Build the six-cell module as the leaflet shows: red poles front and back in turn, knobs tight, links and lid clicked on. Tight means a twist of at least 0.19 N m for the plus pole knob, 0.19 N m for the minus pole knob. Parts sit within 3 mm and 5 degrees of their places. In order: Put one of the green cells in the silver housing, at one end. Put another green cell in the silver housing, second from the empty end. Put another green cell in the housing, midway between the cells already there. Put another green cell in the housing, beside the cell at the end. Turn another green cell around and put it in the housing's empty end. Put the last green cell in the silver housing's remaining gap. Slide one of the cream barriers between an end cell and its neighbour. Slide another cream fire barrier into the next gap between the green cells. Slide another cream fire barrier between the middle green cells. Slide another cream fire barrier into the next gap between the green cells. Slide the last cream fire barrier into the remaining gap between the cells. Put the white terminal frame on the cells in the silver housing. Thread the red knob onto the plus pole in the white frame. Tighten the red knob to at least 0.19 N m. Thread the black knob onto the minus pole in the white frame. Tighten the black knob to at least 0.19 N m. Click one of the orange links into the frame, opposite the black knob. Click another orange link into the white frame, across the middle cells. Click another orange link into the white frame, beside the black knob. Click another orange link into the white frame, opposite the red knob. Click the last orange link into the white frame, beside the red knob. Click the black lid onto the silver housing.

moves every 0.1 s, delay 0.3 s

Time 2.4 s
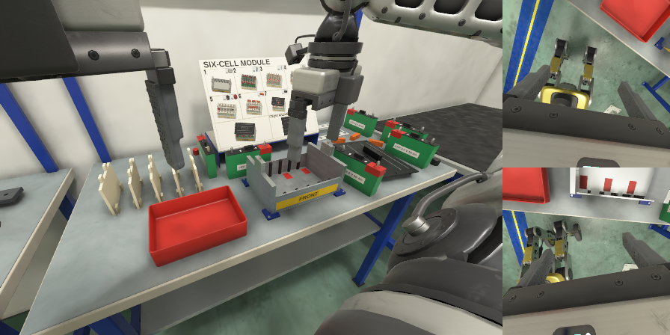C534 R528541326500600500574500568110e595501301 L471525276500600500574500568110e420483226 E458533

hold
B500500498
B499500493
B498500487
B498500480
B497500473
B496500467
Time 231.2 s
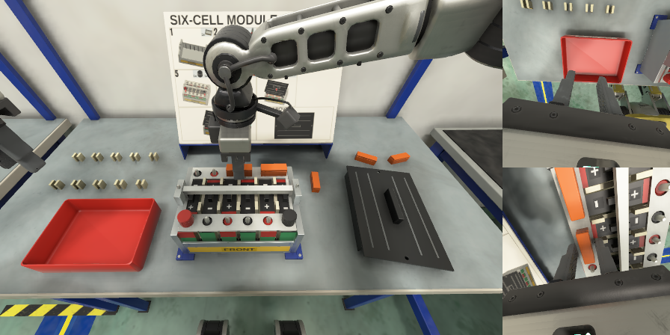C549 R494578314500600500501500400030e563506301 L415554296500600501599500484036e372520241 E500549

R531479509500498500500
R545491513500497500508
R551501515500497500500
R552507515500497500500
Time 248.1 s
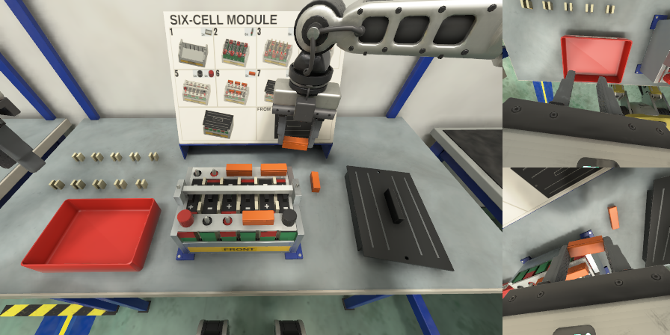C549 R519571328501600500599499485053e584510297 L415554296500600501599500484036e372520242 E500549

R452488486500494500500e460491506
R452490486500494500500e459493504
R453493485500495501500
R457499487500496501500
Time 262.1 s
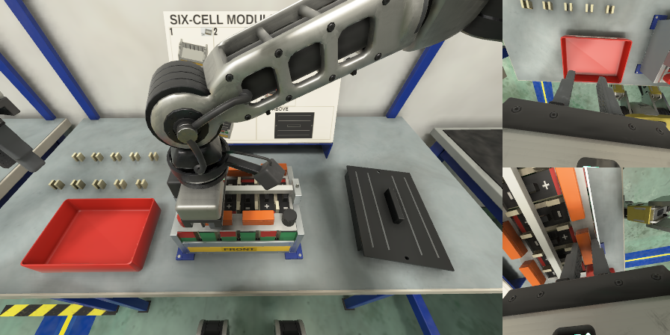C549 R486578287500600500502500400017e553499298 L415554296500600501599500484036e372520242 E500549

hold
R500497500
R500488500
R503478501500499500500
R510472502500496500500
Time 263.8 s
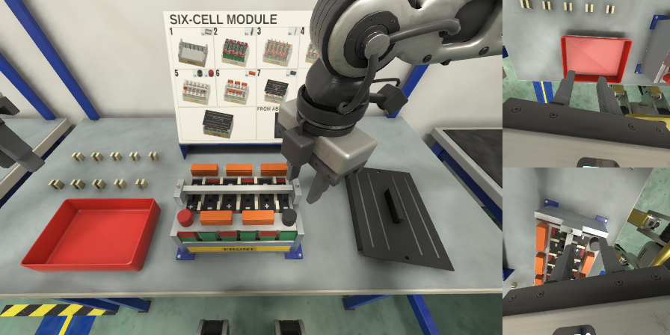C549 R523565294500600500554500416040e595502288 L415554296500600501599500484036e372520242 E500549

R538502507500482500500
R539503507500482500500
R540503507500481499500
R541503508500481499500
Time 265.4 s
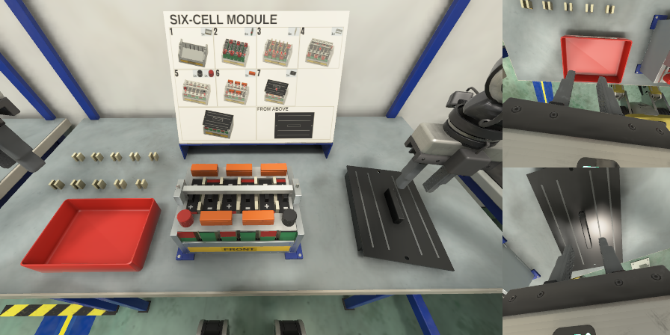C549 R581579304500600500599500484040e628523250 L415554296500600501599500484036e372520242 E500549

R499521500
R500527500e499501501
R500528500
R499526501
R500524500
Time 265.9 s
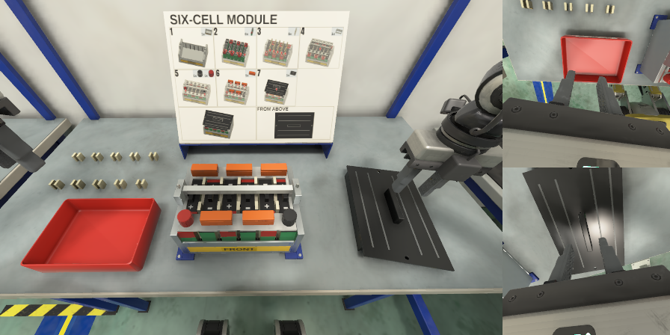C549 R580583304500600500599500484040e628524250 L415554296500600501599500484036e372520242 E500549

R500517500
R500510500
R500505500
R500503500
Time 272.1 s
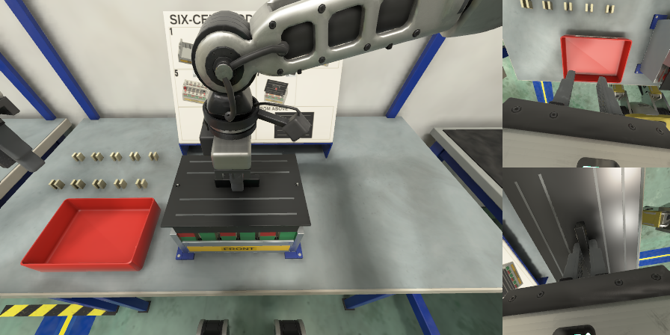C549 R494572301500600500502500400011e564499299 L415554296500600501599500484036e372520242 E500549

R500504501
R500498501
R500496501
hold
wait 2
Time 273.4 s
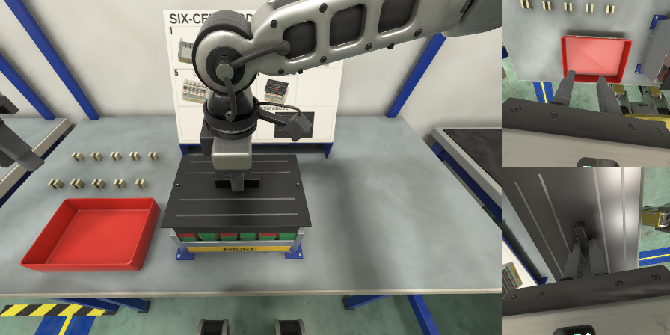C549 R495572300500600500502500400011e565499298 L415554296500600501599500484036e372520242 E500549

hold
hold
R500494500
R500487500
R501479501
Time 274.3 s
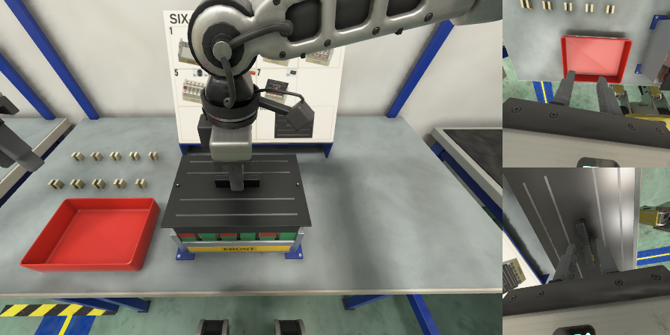C549 R495565301500600500502500400031e566496296 L415554296500600501599500484036e372520242 E500549

R537472500
R542478500
R544483501e540499481
R540493501e535503482
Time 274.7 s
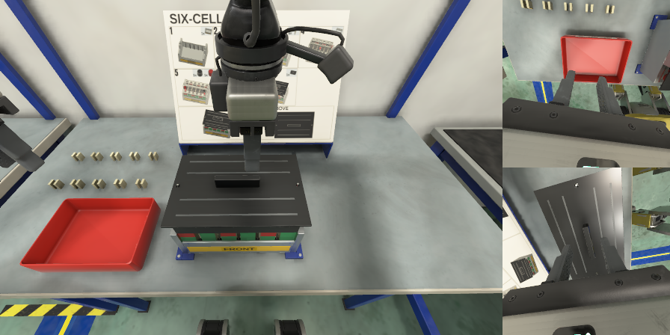C549 R505550301500600500502500400070e579491291 L415554296500600501599500484036e372520242 E500549

R533504500e529508486
R521511500e519509493
R510514500e509507499
R503511500
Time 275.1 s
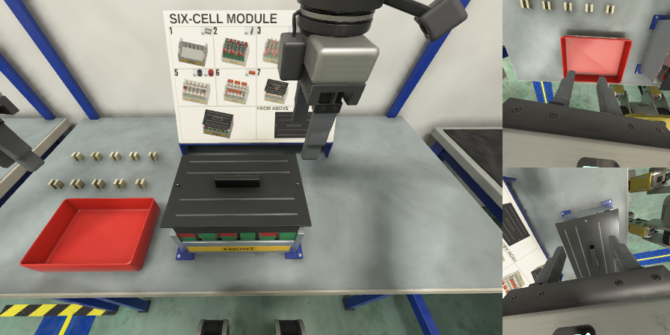C549 R521544301500600501502501400069e591492285 L415554296500600501599500484036e372520242 E500549

hold
hold
hold
hold
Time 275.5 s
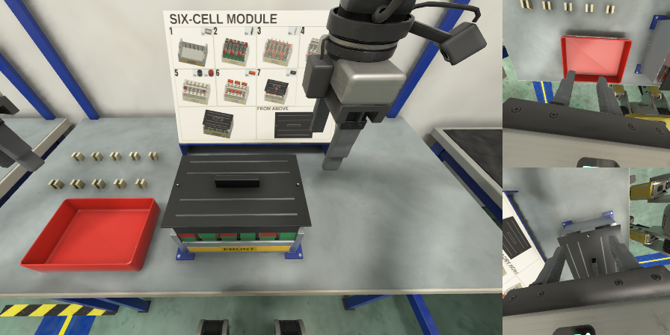C549 R527550301501600500502500400069e597495283 L415554296500600501599500484036e372520242 E500549

hold
hold
hold
hold
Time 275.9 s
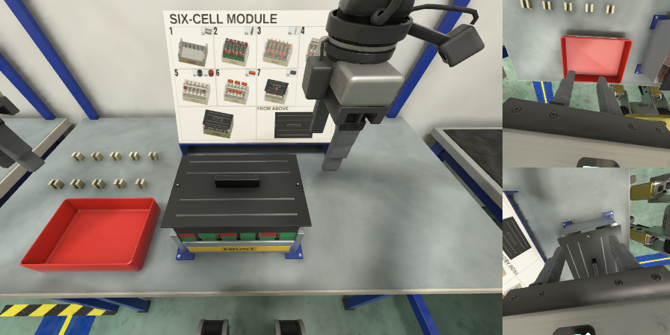C549 R527550301501600500502500400069e597495283 L415554296500600501599500484036e372520242 E500549

hold
hold
hold
hold
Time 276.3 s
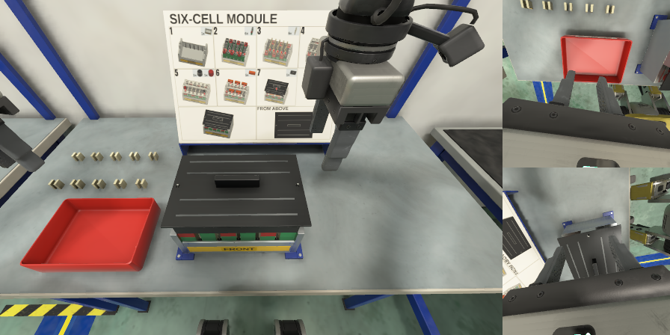C549 R527550301501600500502500400069e597495283 L415554296500600501599500484036e372520242 E500549

done
